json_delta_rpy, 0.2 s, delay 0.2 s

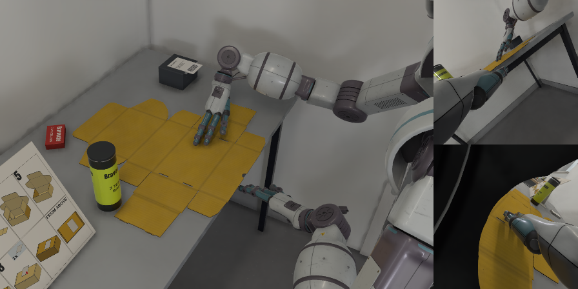R 743 -234 780, 0 3 -100, -4 100 3, 38, tips 72 128 92, 37 178 118, 6 194 120. L 424 6 717, 36 -9 -93, -90 24 -37, 33, tips 73 -128 92, 37 -172 126, 6 -189 125. Base. Camera 173 928 1810, 33 -68 -65, -88 -47 4

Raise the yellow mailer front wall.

{"right": {"position": {"x": 0.1, "y": 0.6, "z": 0.2}, "grip": 0.18}, "left": {"position": {"x": 3.2, "y": -0.3, "z": 9.6}, "index": {"index_x": 0.3, "index_y": -1.8, "index_z": -2.1}, "middle": {"middle_x": 0.1, "middle_y": 2.4, "middle_z": 2.6}}}
